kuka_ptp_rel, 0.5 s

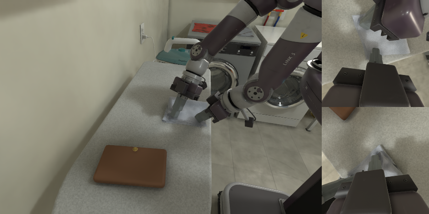R joints -11 35 46 60 61 29 -101, 563 9 899, 27 49 -83, 87 -49 0, 0. L joints -23 22 46 99 -3 -23 1, 474 9 900, 54 -26 -80, -42 -91 0, 0. Torso joints 733. Camera 522 494 1314, 15 -77 -62, -98 -21 3

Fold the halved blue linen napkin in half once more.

R: PTP_REL {A1 -0.68, A2 0.92, A3 -0.88, A4 -0.47, A5 -0.54, A6 -0.16, A7 1.22}
L: PTP_REL {A1 0.99, A2 -0.28, A3 0.07, A4 0.39, A5 -1.52, A6 -0.19, A7 0.59}
